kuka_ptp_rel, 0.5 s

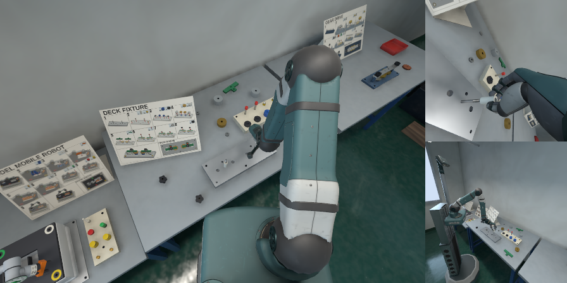R joints 2 50 127 -42 -33, 538 -26 138, 20 -34 -92, 92 40 5, 10, tips 15 34 124, 23 58 125, 6 59 125. Torso joints 860. Base. Head 2 58. Camera 9 175 947, 53 2 -85, 3 -100 0

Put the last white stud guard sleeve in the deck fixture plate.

PTP_REL {A1 0.10, A2 7.30, A3 -3.76, A4 -3.69, A5 0.03}
GRIP(0.0)
